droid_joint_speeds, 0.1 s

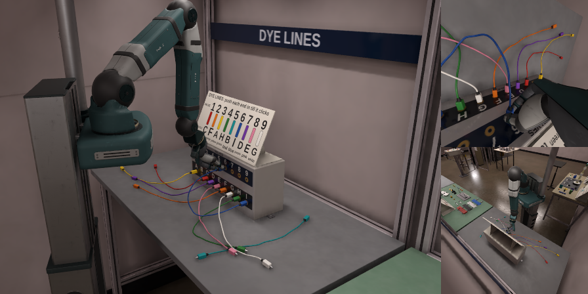R joints -41 51 135 -43 -105, 404 250 151, 84 -4 -54, -35 72 -60, 0, tips 18 38 124, 16 60 125, 6 45 63. Torso joints 878. Base. Camera 118 -1139 737, 19 92 -34, 98 -21 -1

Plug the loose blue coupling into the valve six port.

[0.02, 0.00, -0.05, 0.04, 0.03, 1.00, 0.000, 0.000, 0.000, 0.000, 0.000, 0.000, 0.000, 0.000, 0.000, 0.000, 0.000, 0.000, 0.00]
